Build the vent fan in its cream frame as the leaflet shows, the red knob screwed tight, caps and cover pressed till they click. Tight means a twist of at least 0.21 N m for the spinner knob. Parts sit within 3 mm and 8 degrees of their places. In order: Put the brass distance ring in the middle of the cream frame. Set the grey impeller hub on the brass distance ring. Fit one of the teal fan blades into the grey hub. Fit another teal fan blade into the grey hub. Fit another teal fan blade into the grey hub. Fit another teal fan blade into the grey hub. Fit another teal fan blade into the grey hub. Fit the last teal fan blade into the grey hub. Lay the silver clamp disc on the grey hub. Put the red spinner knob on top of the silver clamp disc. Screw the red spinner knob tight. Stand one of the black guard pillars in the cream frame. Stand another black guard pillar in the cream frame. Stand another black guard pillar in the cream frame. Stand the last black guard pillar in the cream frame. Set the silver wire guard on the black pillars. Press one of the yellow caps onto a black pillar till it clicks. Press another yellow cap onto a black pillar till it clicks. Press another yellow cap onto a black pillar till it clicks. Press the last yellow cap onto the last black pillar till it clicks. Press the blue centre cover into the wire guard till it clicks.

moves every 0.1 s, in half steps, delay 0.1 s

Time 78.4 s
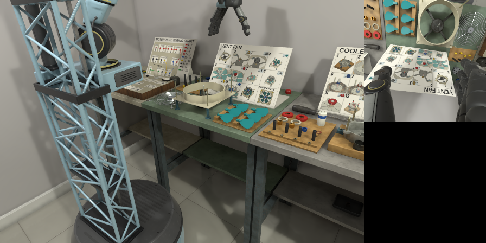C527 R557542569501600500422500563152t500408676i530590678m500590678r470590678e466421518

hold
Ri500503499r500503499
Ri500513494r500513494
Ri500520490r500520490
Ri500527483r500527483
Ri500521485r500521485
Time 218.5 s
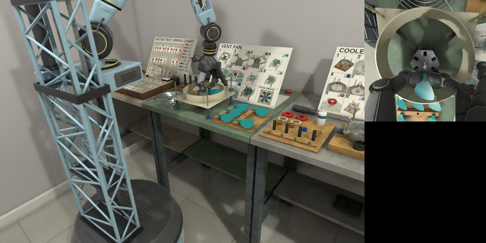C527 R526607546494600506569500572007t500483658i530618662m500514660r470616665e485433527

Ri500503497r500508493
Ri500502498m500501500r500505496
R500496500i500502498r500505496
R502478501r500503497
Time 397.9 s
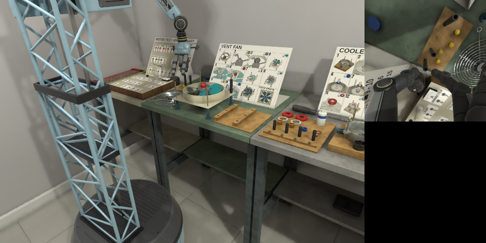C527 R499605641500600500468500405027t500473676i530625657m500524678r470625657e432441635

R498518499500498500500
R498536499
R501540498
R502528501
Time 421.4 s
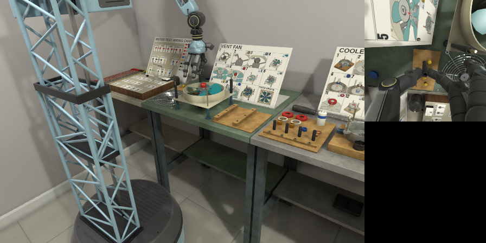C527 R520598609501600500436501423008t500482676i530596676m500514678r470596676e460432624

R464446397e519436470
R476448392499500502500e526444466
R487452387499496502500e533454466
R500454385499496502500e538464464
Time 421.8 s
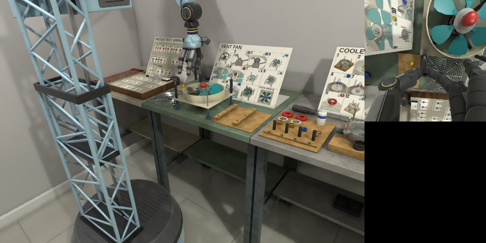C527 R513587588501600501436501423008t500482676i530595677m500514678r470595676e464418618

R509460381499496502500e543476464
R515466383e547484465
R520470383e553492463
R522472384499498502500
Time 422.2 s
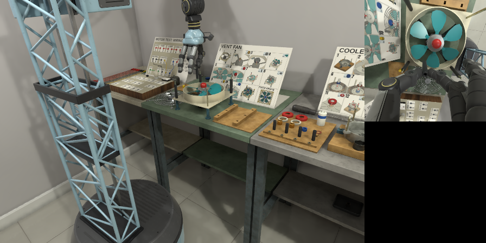C527 R515579564500600501438501422008t500482676i530595677m500514678r470595676e472413611

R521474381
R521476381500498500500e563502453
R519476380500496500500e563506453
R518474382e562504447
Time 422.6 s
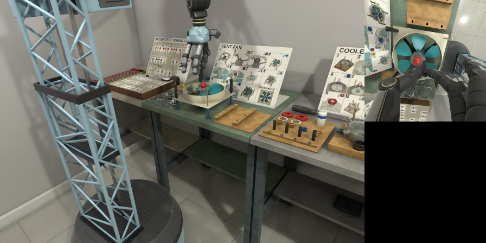C527 R519574540500600501439501421008t500482676i530595677m500514678r470595676e485412601

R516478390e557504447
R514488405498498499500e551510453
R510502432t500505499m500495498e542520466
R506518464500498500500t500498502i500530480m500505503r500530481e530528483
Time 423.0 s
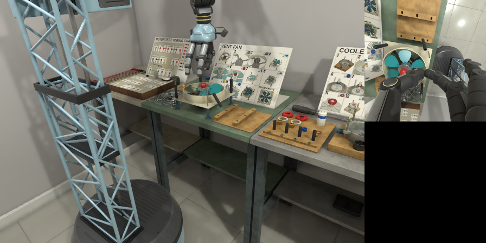C527 R523570518500600500441500419000t500487674i530595677m500506675r470595676e497413591

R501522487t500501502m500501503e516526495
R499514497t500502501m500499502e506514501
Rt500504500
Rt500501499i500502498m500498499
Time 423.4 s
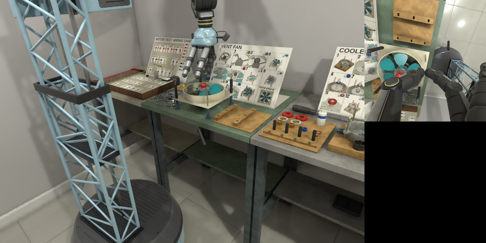C527 R523574515500600501441500419000t500487676i530624658m500508678r470624658e501418588

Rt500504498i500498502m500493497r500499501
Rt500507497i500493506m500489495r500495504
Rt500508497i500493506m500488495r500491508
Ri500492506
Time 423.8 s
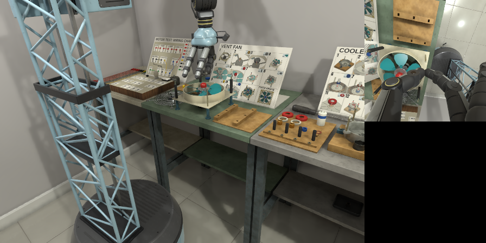C527 R523574515500600500441500419000t500488675i530620661m500507678r470621660e501418588

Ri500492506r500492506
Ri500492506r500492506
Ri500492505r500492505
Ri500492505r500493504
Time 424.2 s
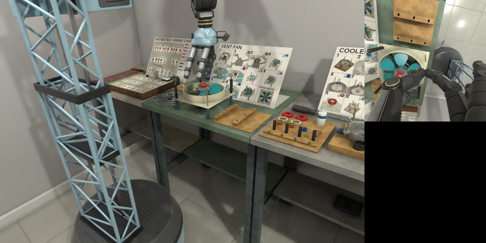C527 R523574515500600500441500419000t500488675i530611668m500507678r470611668e501418588

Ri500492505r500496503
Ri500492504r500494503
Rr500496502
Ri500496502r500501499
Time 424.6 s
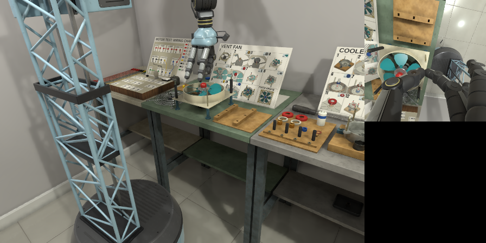C527 R523574515500600500441500419000t500488675i530600674m500507678r470603673e501417588

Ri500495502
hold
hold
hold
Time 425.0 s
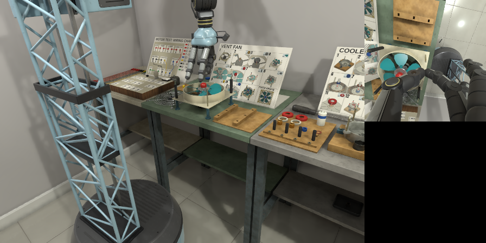C527 R523574515500600500441500419000t500488675i530595676m500507678r470602674e501417588

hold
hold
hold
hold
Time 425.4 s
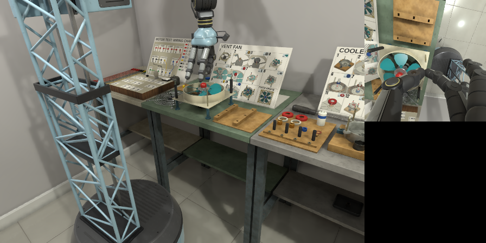C527 R523574515500600500441500419000t500488675i530595676m500507678r470603674e501417588

hold
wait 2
Rr500506496
Rt500496502i500505498m500502501
Rt500470509i500514493m500530508r500514490
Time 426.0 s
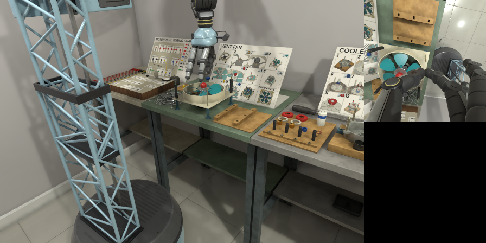C527 R523574515500600500441500419000t500488675i530595676m500507678r470603673e501417588

Rt500437506i500520488m500559507r500520485
Rt500431500i500521486m500567501r500517487
Rt500454496i500516489r500510492
Rt500472493i500511492m500531492r500505496
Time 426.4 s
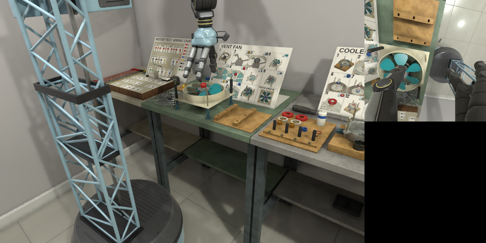C527 R523574515500600500441500419116t500429683i530617663m500568685r470619662e501418588

Rt500484493r500505496
Rt500488495r500505496
Rr500503497
Rt500497499
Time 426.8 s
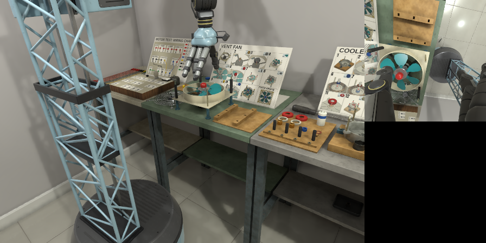C527 R523574515500600500441500419152t500408676i530624657m500590679r470623658e501417588

R497500496499498502500
R495502493t500501500
R493502492498496503500e507498488
R490504490500496504500e511496485
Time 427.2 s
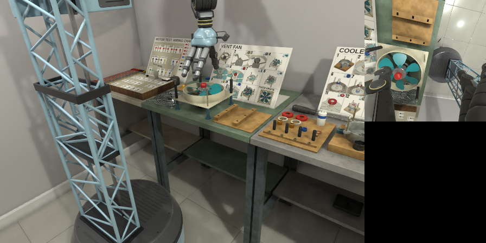C527 R522574514499600500442499418152t500407676i530625657m500590678r470624657e501418588

R487504486500494504500e512496482
R484504484499492506500e513500485
R482504483498490508500e513498480
R479506479498490508500e516498479
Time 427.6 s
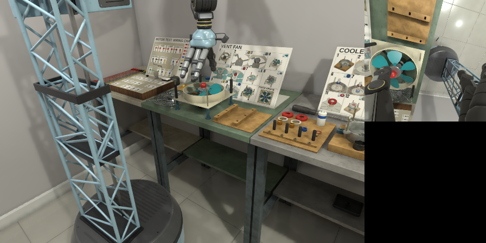C527 R519575512495600499446497416152t500407676i530625657m500590678r470624657e504417585

R477508476498488508500e519500474
R473506474499488511500e521498471
R473508474499486511500e520498468
R471508470499484511500e522498464
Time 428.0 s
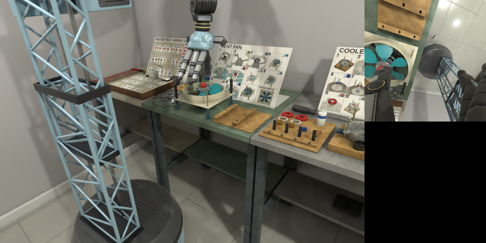C527 R514576507489599497454492411152t500407676i530625657m500590678r470624657e507417580

R469506469500482512500e523498463
R467504468502482513500e525498459
R467506468501480514500e524498456
R466508467501478514500e524498454
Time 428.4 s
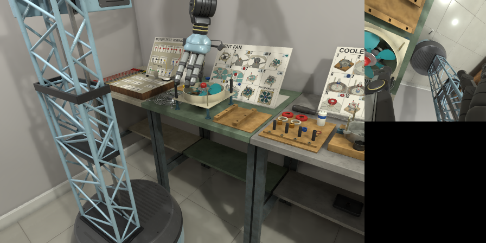C527 R508578500482598496467490406152t500407676i530625657m500590678r470624657e512416572

R467506465502478513500e524498449
R465504464504476514500e524498449
R468504464504476514500e523496446
R467506465507474513500e524498445
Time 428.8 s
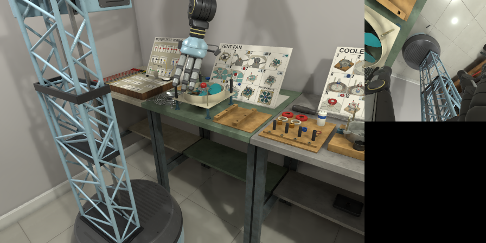C527 R500579493474596494484489402152t500407676i530625657m500590678r470624657e517415562

R467506465507472513500e522498444
R467504465507470513500e520496440
R469504465508470511500e517496436
R470504463509470512500e517498436
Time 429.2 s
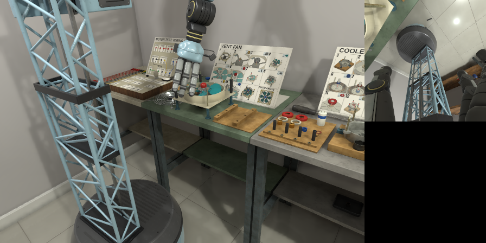C527 R494580486467594492505493400152t500407676i530625657m500590678r470624657e522414549

R469506465510470510500e517500436
R474506465511468509500e515498433
R476506466511468509500e511496431
R479506468514468508500e510496430
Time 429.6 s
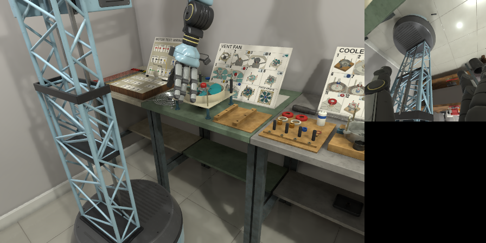C527 R488581478462592491528502404152t500407676i530625657m500590678r470624657e525413535

R481506469515466506500e508496429
R484508468513466505500e506494428
R485508469514466503500e503494426
R489508471515466502500e499494428
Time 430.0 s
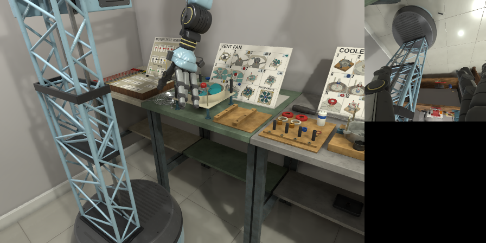C527 R484583472461591491550513414152t500407676i530625657m500590678r470624657e526412520

R491508472515466502500e497494427
R494510474516466500500e495494426
R496510475514466499500e492494424
R499512474515466497500e491494426
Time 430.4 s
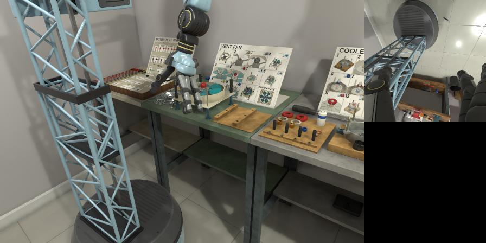C527 R482585466462592491569522431152t500407676i530625657m500590678r470624657e526411505

R501512478516466495500e488494427
R503510479515466494500e485494429
R505510480513466493500
R509508480514468492500
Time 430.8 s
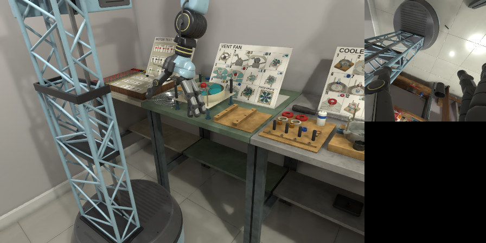C527 R483587461467594492585526453152t500407676i530625657m500590678r470624657e524410491

R511508481514470492500
R512508482512470491500
R513508485510470490500
R514506487511470488500
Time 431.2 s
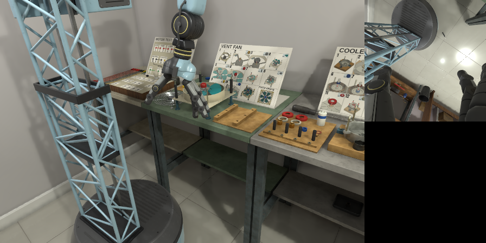C527 R485589457474596494594524476152t500407676i530625657m500590678r470624657e520409478

R515506485511472488500
R515506485510474490500
R517504486509474489500
R518502489507476488500
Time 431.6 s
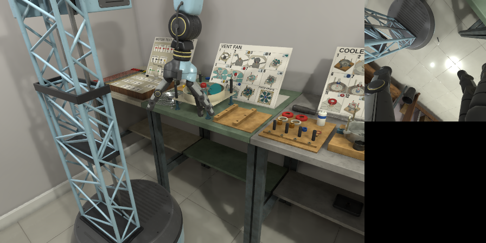C527 R489591454482598496598518497152t500407676i530625657m500590678r470624657e515408467

R516502488507478488500
R517502491507478488500
R517500491506480490500
R517498494504482489500
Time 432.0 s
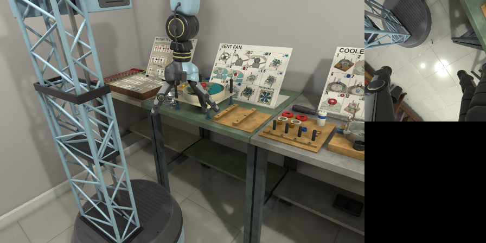C527 R492591452491600498599510514152t500407676i530625657m500590678r470624657e510407457

R516498493504482489500
R513500493503484490500
R514500492503486490500
R513498493503488490500
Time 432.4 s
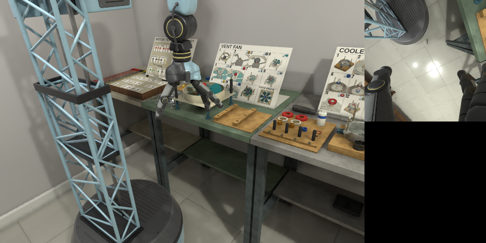C527 R496591451498600500596502527152t500407676i530625657m500590678r470624657e505406451

R510496494502488492500
R509498496501490494500
R508498498503492495500
R507498499502494497500e492500489
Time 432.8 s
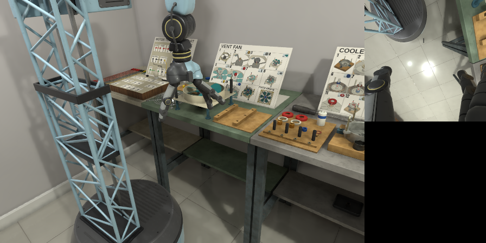C527 R498590449503600501594497534152t500407676i530625657m500590678r470624657e502406447

R502498497502494497500e497500496
R503500499e499500497
Re496500495
hold
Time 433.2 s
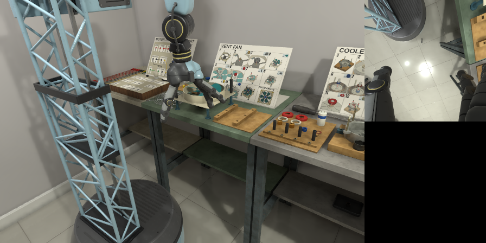C527 R499590449504600502593495537152t500407676i530625657m500590678r470624657e501406445

hold
R501500503498500499500
hold
R500500500
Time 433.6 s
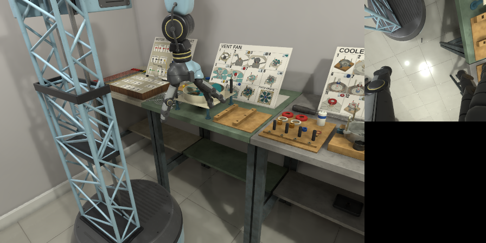C527 R499590449505600502593495537152t500407676i530625657m500590678r470624657e501405445

R498504499
R498512499e495512493
R500522500e494522494
R500528500e495528497
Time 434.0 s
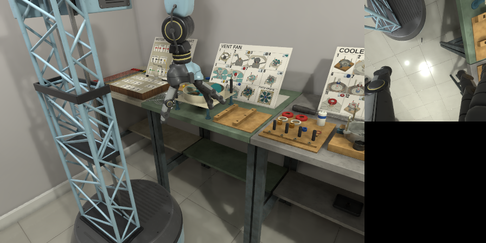C527 R499592449505600502593495537152t500407676i530625657m500590678r470624657e501407445

R500534500e500534500
R500544500e503544499
R500552500e505552498
R500552500e505552498
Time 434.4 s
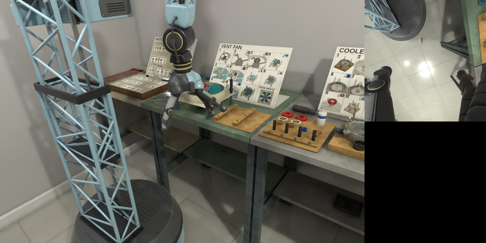C527 R499600449505600502593495537152t500407676i530625657m500590678r470624657e501414445

R500544500e503546499
R500538500e500538500
R500538500e500538500
R499538502e499538502
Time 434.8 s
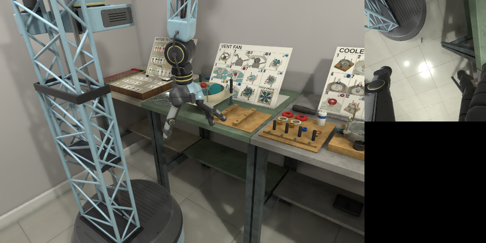C527 R499609449505600502593495537152t500407676i530625657m500590678r470624657e502424444

R499542502e499542502
R500544500e497544501
R500546500e498546499
R500546500e500546500
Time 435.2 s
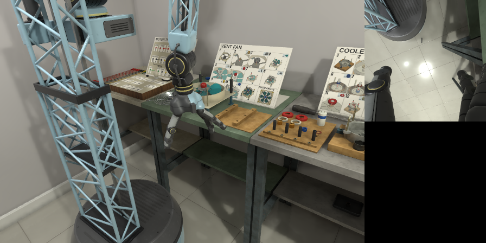C527 R499618449505600502593495537152t500407676i530625657m500590678r470624657e501432444

R500546500e502548501
R500544500e500544500
R500546500e500546500
R500544500e500544500
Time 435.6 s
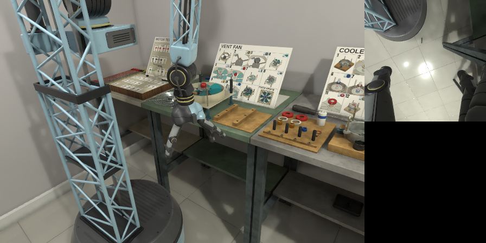C527 R499628449505600502593495537152t500407676i530625657m500590678r470624657e501442444

R500542500e500542500
R500540500e500540500
R500540500e500540500
R500540500e500540500
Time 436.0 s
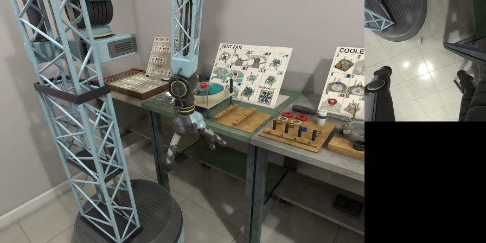C527 R499637449505600502593495537152t500407676i530625657m500590678r470624657e501451444

R500540500e500540500
R497542501e500542500
R500540500e499542502
R500542500e499542502
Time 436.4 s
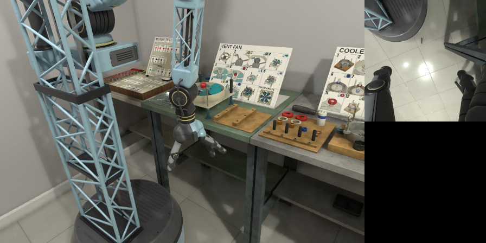C527 R499645449505600502593495537152t500407676i530625657m500590678r470624657e501459444

R500544500e500546500
R499544502e501546498
R500542500e500542500
R500544500e500544500
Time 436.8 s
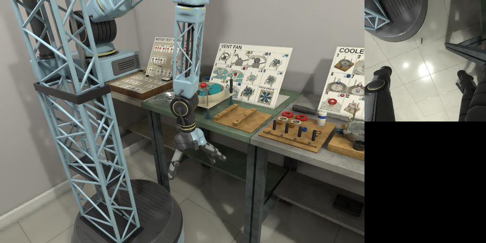C527 R499654449505600502593495537152t500407676i530625657m500590678r470624657e501468444

R500544500e500544500
R500540500e500542500
R500538500e500538500
R500538500e500538500
